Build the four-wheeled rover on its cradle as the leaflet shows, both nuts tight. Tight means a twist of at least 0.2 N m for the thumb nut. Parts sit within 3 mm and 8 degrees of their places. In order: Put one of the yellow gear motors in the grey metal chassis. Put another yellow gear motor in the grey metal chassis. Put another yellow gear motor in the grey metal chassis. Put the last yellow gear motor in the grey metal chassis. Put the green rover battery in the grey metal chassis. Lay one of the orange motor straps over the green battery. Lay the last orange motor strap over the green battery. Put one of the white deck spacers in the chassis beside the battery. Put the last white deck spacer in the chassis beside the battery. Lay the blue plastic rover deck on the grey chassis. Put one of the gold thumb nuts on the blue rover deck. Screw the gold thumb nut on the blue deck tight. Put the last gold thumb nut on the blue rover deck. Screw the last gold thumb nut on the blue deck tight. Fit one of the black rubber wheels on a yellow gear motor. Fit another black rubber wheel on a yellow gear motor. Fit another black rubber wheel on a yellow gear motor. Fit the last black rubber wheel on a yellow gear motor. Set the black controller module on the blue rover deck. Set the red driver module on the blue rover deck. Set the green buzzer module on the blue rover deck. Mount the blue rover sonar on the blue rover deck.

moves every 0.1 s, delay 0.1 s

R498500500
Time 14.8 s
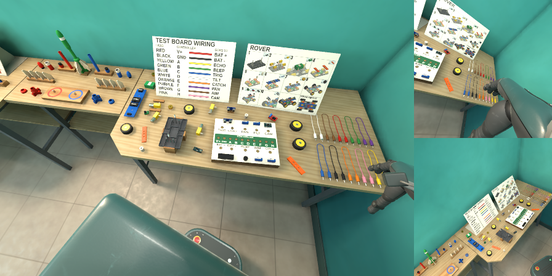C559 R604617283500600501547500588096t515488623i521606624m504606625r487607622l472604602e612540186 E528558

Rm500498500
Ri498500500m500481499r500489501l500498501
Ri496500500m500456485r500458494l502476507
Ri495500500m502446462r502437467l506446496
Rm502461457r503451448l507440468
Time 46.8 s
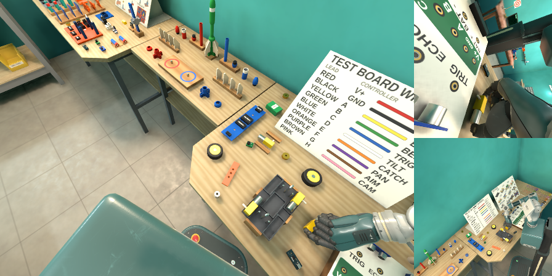C559 R576646265471585545415500447038t515510624i515582625m506544567r490540559l479540554e610577184 E528558

R493474499500499500500
R485458499500497500500
R471456498500495500500m500501498r499501499l500501499
R458463496500494500500
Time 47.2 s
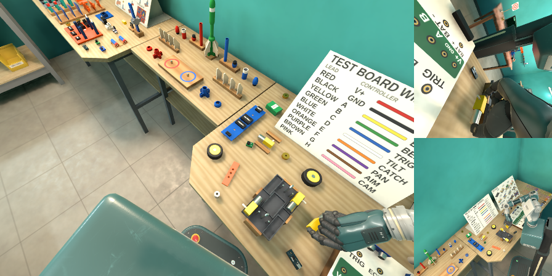C559 R571632265470585544417500444038t515510624i515582625m506544564r491541558l479540552e610571183 E528558

R450475496501494500500
R446485496501494500500r500501499l500501499e501514510
R451501496500495500500
R462516497500496500500
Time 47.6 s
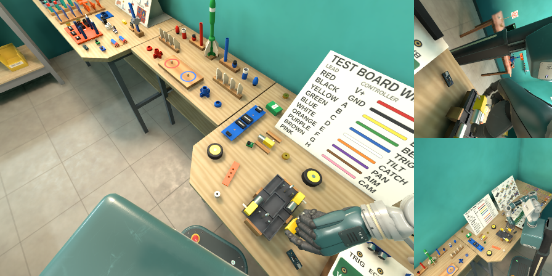C559 R550623263467585542422501437039t515510624i515582625m506545563r490542556l478542551e611573185 E528558

R477520498
R491514498
R498507499501499500500
hold
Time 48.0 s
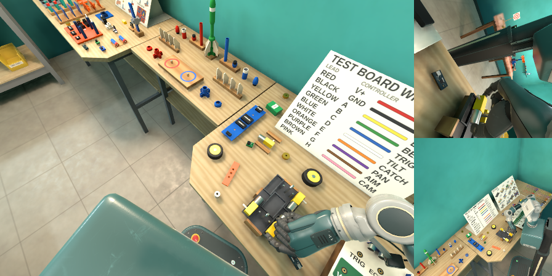C559 R543630262466585541424501435039t515510624i515582625m506545563r490542556l478542551e610582189 E528558

R499500500500500500500
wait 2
R499501500
R499504500
R498505500
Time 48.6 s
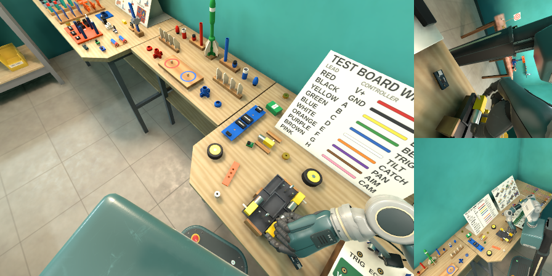C559 R543631262466585541424501435039t515510624i515582625m506545563r490542556l478542551e610582189 E528558

R498505499
R499505499
R499505500
R499504500
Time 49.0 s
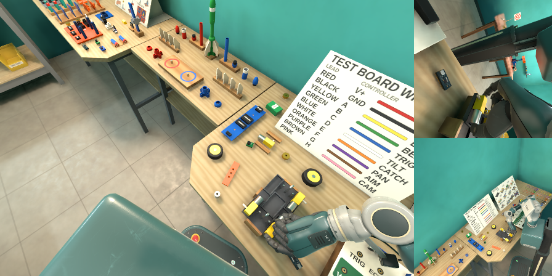C559 R543633262466585541424501435039t515510624i515582625m506545563r490542556l478542551e609583189 E528558

R499504500
R499504500
hold
R499500500
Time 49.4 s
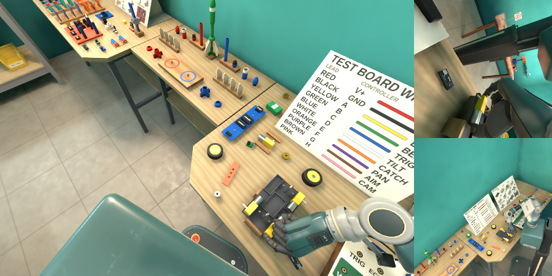C559 R543635262466585541424501435039t515510624i515582625m506545563r490542556l478542551e609584189 E528558

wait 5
Rt502520498i502481498r500501500
Rt501508500i501492500
Rt500499500i500501500r500499500
Ri500501500r500499500
Rt500498500i500501500
Rt500498500i500501500
R498499500t500496500i500504500m500500501l500500501
Rt500492500i500510500m500499505r500498503l500499501
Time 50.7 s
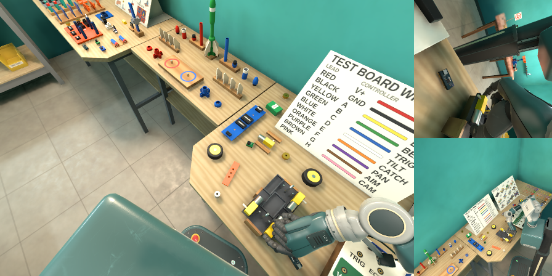C559 R543635262466585541424501435043t515507624i515585625m506545563r490542556l478542551e609584189 E528558

Rt500494500i500508500m500498507r500499506l501498505
Rm500499507r500499505l500499503
Rm500500506l501499505
Rr500500502l500499504
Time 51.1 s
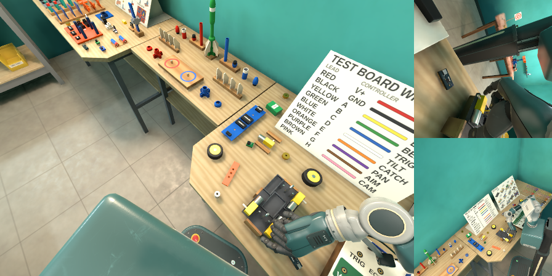C559 R543635262466585541424501435053t515500624i515593625m506543571r490540562l478540555e609584189 E528558

Rm500500503r500500502
R499495500r500500502
R499489500r500500502l501500501
R499473504498504499500r500500502
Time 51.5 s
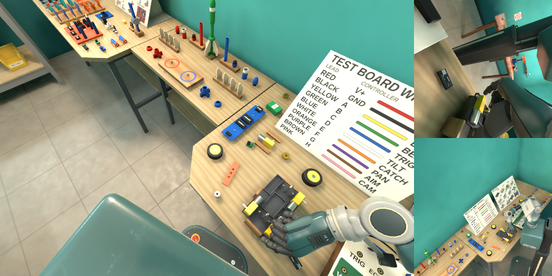C559 R543633262466585541424501435053t515500624i515594625m506543574r490540564l478539559e609584189 E528558

R499458511497509498500
R500454526495515497500
R502457541493520496500
R503463552492525496500
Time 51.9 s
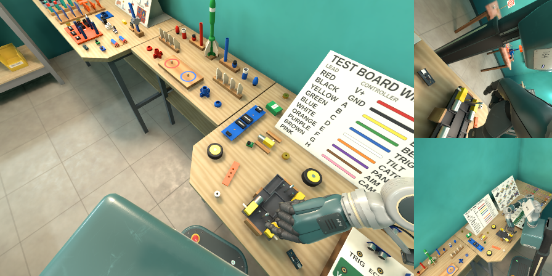C559 R544617270475588541414500448053t515500624i515594625m506543574r490540566l479539559e611582194 E528558

R504469557491528496500
R504475560489530497500
R504480563489531498500
R504489564489531499500
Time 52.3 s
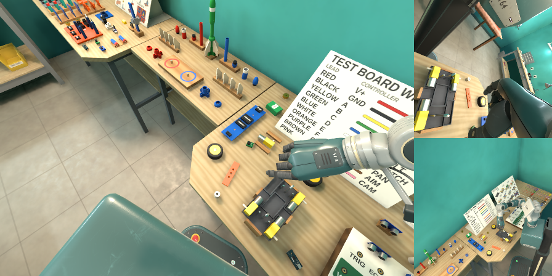C559 R546604294495594533401500487053t515500624i515594625m506543574r490540566l479539559e611589218 E528558

R505497564489532500500
R506509563489532501500
R507520560490531503500
R506535551491529504500
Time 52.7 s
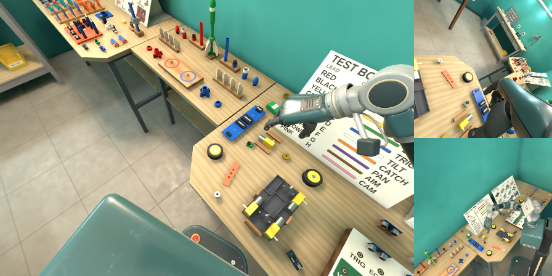C559 R549605320505599515405500533053t515500624i515594625m506543574r490540566l479539559e606589241 E528558

R505548540492527504500
R503557526494523504500e488520500
R502558514496520504500
R501545504498513502500
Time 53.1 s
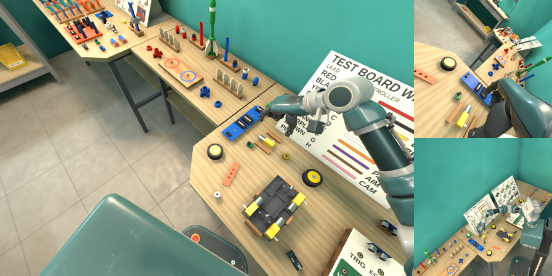C559 R551625335502600501424500565053t515500624i515594625m506543574r490540566l479539559e600595248 E528558

R499527500
R499511499500501500500
R499504499
hold
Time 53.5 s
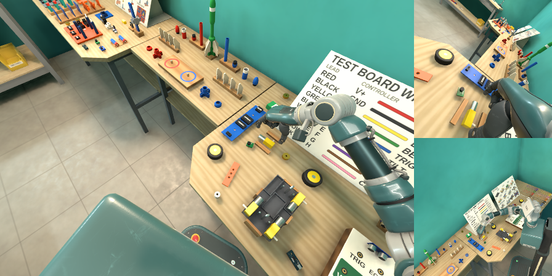C559 R551635336500600499429500571053t515500624i515594625m506543574r490540566l479539559e598600246 E528558

hold
hold
hold
R500506499
R500514499501500499500
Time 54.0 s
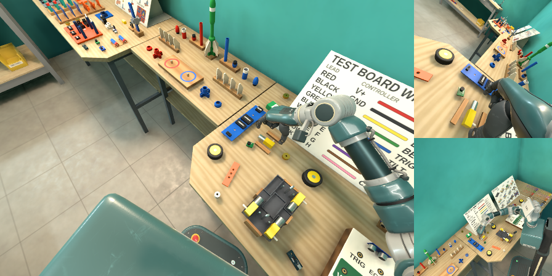C559 R551635336500600500429500570053t515500624i515594625m506543574r490540566l479539559e598600246 E528558

R500520499
R500521500501499500500
R500517500
R499511499
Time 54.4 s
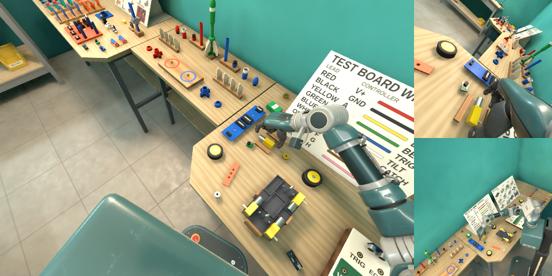C559 R552643336500600501429500570053t515500624i515594625m506543574r490540566l479539559e596603244 E528558

R499505500
R499501500
hold
hold
Rt500502500i500497500
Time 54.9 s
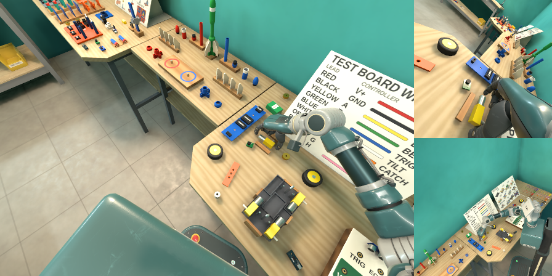C559 R552646336500600501428500570053t515500624i515594625m506543574r490540566l479539559e596604243 E528558

Rt500505500i500495500
Ri500495500
Rt500504500i500495500
Rt500504500i500495500
Rt500504500i500495500
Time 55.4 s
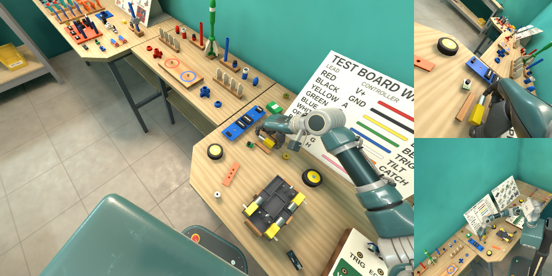C559 R552645336500600501428500570046t515505624i515588625m506543574r490540566l479539559e596604243 E528558

Rt500504500i500495500
Rt500504500i500495500
hold
Rt501512499i501488499m500500497r500501498l500500498
Rt501520498i502480497r500500497
Rt501522498i502479497m500500497r500500497l500500497
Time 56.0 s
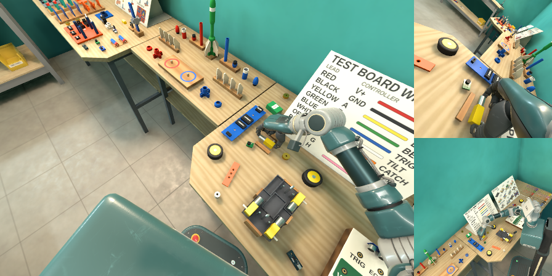C559 R552645336500600501428500570039t515509624i515582625m506543574r490540565l479539559e596604243 E528558

Rt501523497i502477496m500500497r500500497
Rm500500497r500500497l501501498
Rm500500497r500500497l501501498
Rt502523497m500500497r500500497l500501498
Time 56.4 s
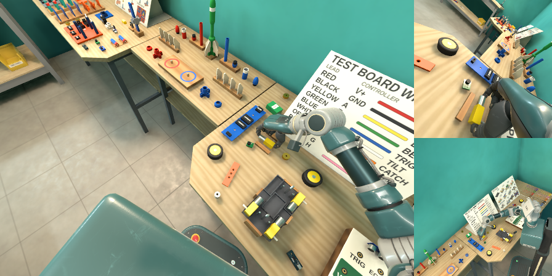C559 R552645336500600501428500570038t515510624i515582625m506543569r490540561l479540556e596604243 E528558

hold
R499499499m500500497r500501498l500500498
R499493499
R498485498500498499500m500501497r499501498l500501498
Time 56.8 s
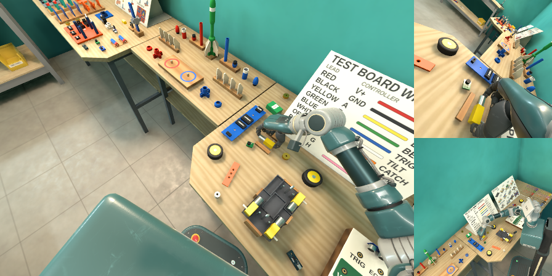C559 R552645336500600501428500570038t515510624i515582625m506543566r491540558l479541553e596604243 E528558

R497472488500486499500
R496464476500473500500
R496467468499466501500t501523497m500501499r500502499
R495475464498464501500
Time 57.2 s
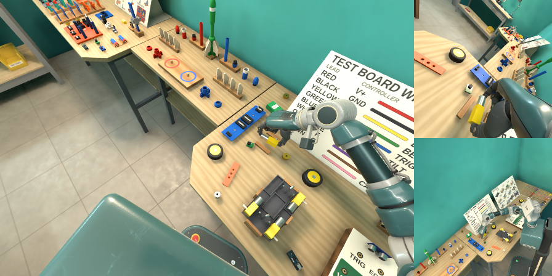C559 R552635331501600501416500555038t515510624i515582625m506544563r490541556l478542551e599599244 E528558

R494480463499464500500
R495484463499464500500
R495487463498463500500
R494489462498463500500
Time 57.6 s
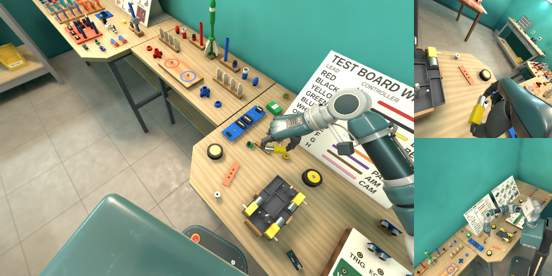C559 R550626316501600501400501505039t515510624i515582625m506545562r490543556l478542551e602595244 E528558

R494492460498464500500
R494498458498465500500e506491499
R494510463499468500500e507490498
R496519471499474499500e505492499
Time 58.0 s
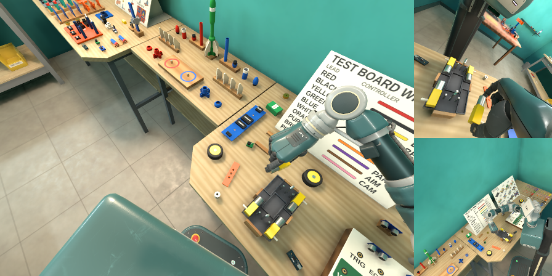C559 R548623299501600499411501454039t515510624i515582625m506545562r490543556l478542551e603592244 E528558

R497519484499485499500e502495500
R498512495499494500500e501496501
Re501497500
R499501499
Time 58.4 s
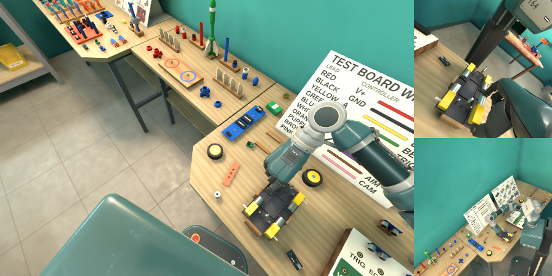C559 R547630291502600499425501433039t515510624i515582625m506545562r490543556l478542551e605590244 E528558

R499500499
hold
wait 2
R499500500
R498502501
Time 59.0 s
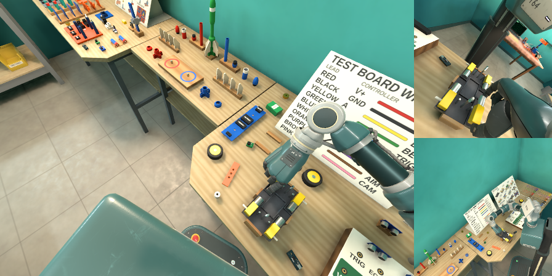C559 R547631291502600499425501433039t515510624i515582625m506545562r490543556l478542551e605589244 E528558

R498503501501500501500
R498503500
R498503500
R498504500
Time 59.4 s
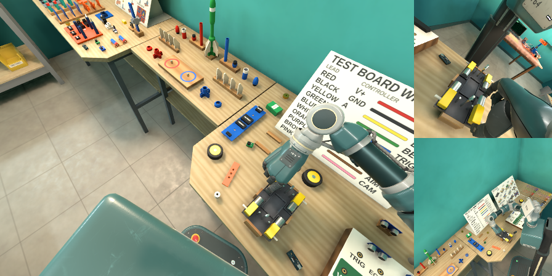C559 R547632292501600500425500433039t515510624i515582625m506545562r490543556l478542551e605590244 E528558

R498505500
R499505500
R499504500
R499504500
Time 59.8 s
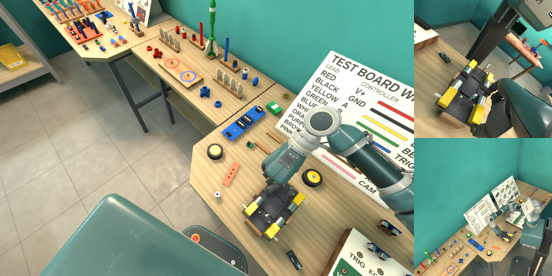C559 R547634292501600500425500433039t515510624i515582625m506545562r490543556l478542551e604591244 E528558

R498504499
R499500500
R499499500
hold
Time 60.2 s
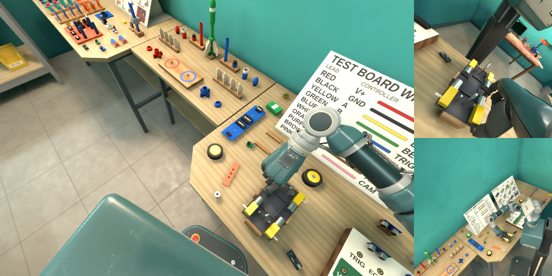C559 R547635292501600500426500433039t515509624i515581625m506545562r490543556l478542551e604591244 E528558

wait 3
Rt500520498i502481498
Rt500508500i501492500
Rt500499500i500501500
hold
